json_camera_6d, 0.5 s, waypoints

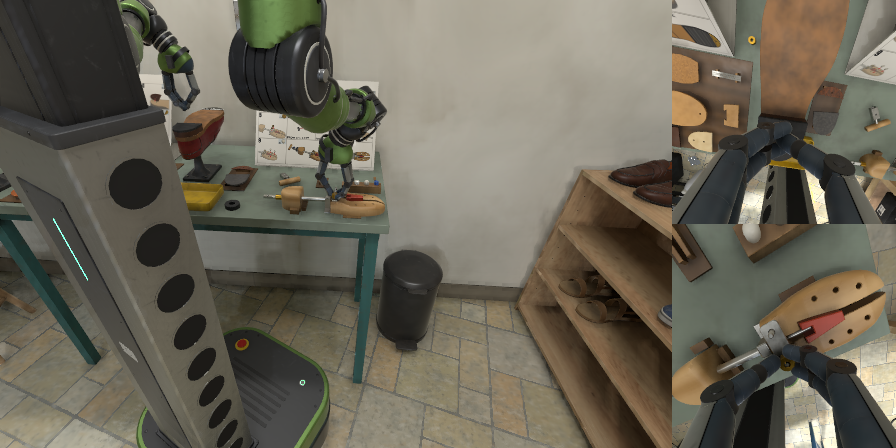R -4 -87 855, -2 83 55, 90 25 -35, 6, tips 0 -12 145, 12 7 146, -12 14 146. L -439 -348 929, -2 83 56, 100 0 3, 0, tips 0 0 142, 12 0 145, -12 -2 145. Base. Camera 1265, 2 -83 -56
{"right": {"position": [-0.004, -0.087, 0.855], "rotation": [0.431, -0.490, 0.758, 0.902, 0.254, -0.348], "gripper": 0.006, "thumb": [0.000, -0.012, 0.145], "index": [0.012, 0.007, 0.146], "middle": [-0.012, 0.014, 0.146]}, "left": {"position": [-0.439, -0.348, 0.929], "rotation": [-0.026, -0.556, 0.831, 0.999, 0.003, 0.033], "gripper": 0.000, "thumb": [0.000, 0.000, 0.142], "index": [0.012, 0.000, 0.145], "middle": [-0.012, -0.002, 0.145]}, "base": [0.000, 0.000, 0.000]}

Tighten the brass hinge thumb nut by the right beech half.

{"right": {"position": [-0.003, -0.087, 0.856], "rotation": [0.943, -0.171, 0.286, 0.333, 0.531, -0.780], "gripper": 0.000, "thumb": [0.000, -0.003, 0.141], "index": [0.012, -0.001, 0.144], "middle": [-0.012, 0.004, 0.143]}, "left": {"position": [-0.440, -0.348, 0.928], "rotation": [-0.026, -0.557, 0.830, 0.999, 0.002, 0.033], "gripper": 0.001, "thumb": [0.000, -0.019, 0.130], "index": [0.012, 0.017, 0.135], "middle": [-0.012, 0.015, 0.136]}, "base": [0.000, 0.000, 0.000]}
